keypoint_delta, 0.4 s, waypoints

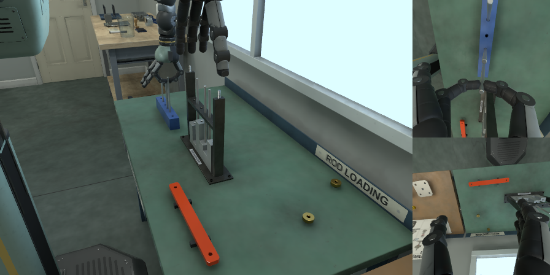R -3 129 515, 0 100 0, -36 0 93, 126, tips 0 -75 145, 23 74 147, 0 74 147, -23 74 147. L -155 395 1127, -6 100 -3, 93 7 35, 2, tips 0 12 128, 23 -93 137, 0 -8 130, -23 -95 136. Base. Camera 570, 0 49 87, 100 1 0

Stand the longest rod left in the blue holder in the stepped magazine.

R499500500501500500501500500t500500500i500500500m500500500r500500500 L500441498496500500504500503t500484490i500509506m500525482r500508505 B500501500
